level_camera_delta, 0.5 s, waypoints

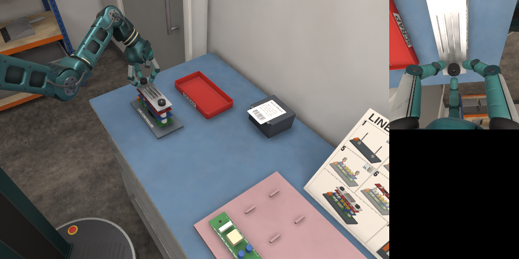R -196 658 849, 0 100 0, -100 0 3, 40, tips 0 -28 152, 25 14 153, -25 14 153. Base. Camera 790, -1 74 67, 100 1 0

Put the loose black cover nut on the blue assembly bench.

R499501501500500500483t500509499i491495498m509495498 B500500500
